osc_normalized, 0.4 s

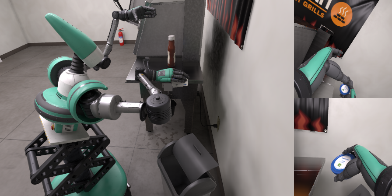R 607 -257 905, 75 -20 -63, 28 -77 58, 90, tips 14 -5 125, 20 95 127, 3 104 126, -12 95 122, -28 98 106. L 612 26 1208, -13 -97 -19, -93 19 -31, 96, tips 15 12 123, 21 -106 124, 4 -106 125, -13 -107 122, -28 -104 102. Camera -41 -890 1386, 46 69 -55, 80 -59 -7

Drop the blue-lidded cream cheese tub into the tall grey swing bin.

[-0.102, -0.287, -0.249, -0.099, 0.143, -0.242, -0.58, 0.000, 0.000, 0.000, 0.000, 0.000, 0.000, 0.000, 0.000, 0.000, 0.000, 0.000, 0.000, 0.000, 0.000, 0.000, 0.000, 0.000, 0.000, 0.000, 0.000, 0.000, -1.00, 0.000, 0.000, 0.000, 0.000, 0.000, 0.000, 0.000, 0.000, 0.000, 0.000, 0.000, 0.000, 0.000, 0.000, 0.000]
